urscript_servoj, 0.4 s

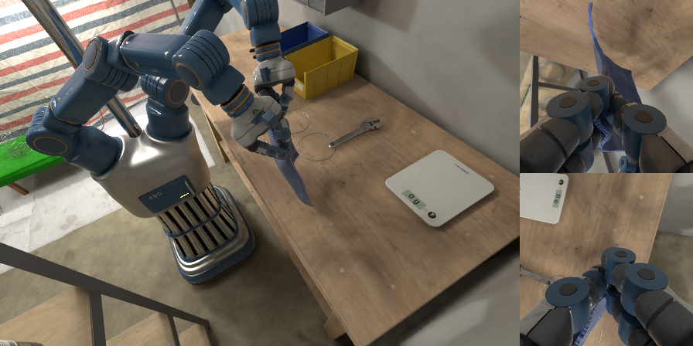R joints -73 77 -76 48 62 65 106, 514 320 257, 43 36 -83, 21 -93 -29, 0, tips 0 -6 117, 20 4 118, -17 8 120. L joints 119 43 119 116 127 -62 47, 368 404 227, 49 -13 -86, 71 63 31, 0, tips 0 5 116, 19 -3 117, -18 -9 120. Torso joints 159. Camera 825 170 642, -58 18 -80, 47 87 -14
servoj([-1.2664, 1.3506, -1.3334, 0.8332, 1.0859, 1.1312, 1.8502]) # right
rq_move(255) # right
set_thumb([0.000, -0.006, 0.117]) # right
set_index([0.020, 0.004, 0.118]) # right
set_middle([-0.017, 0.008, 0.120]) # right
servoj([2.0691, 0.7474, 2.0825, 2.0244, 2.2120, -1.0842, 0.8124]) # left
rq_move(255) # left
set_thumb([0.000, 0.005, 0.116]) # left
set_index([0.019, -0.003, 0.117]) # left
set_middle([-0.018, -0.009, 0.120]) # left
set_torso([0.159])

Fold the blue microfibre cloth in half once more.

servoj([-1.2467, 1.3616, -1.3483, 0.8079, 1.0904, 1.1507, 2.0795]) # right
set_thumb([0.000, 0.010, 0.105]) # right
set_index([0.015, -0.006, 0.112]) # right
set_middle([-0.015, -0.006, 0.111]) # right
servoj([2.0520, 0.6805, 2.0792, 1.9828, 2.1692, -1.0982, 0.8105]) # left
set_thumb([0.000, -0.007, 0.108]) # left
set_index([0.015, 0.003, 0.114]) # left
set_middle([-0.015, 0.003, 0.114]) # left
